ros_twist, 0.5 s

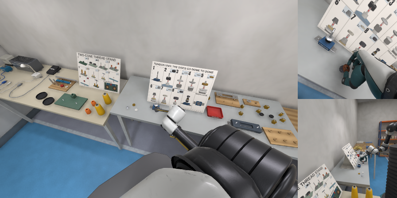R 323 -384 20, 0 0 -100, 69 -72 0, 12, tips 17 27 106, 18 64 108, 7 44 65, -10 42 58, -21 41 52. Base. Head -32 50. Camera 59 -42 688, 54 -34 -77, -53 -85 0

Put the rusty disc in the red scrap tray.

twist: {linear: {x: -0.002, y: -0.002, z: 0.000}, angular: {x: 0.00, y: 0.00, z: 0.00}}
gripper: {position: 0.008}
thumb: {thumb_x: 0.000, thumb_y: 0.000, thumb_z: 0.000}
index: {index_x: 0.000, index_y: 0.000, index_z: 0.000}
middle: {middle_x: 0.000, middle_y: 0.000, middle_z: 0.000}
ring: {ring_x: 0.000, ring_y: 0.000, ring_z: 0.000}
little: {little_x: 0.000, little_y: 0.000, little_z: 0.000}
cmd_vel: {linear: {x: -0.087, y: -0.082}, angular: {z: 0.000}}
head: {pan: 0.00, tilt: 0.00}
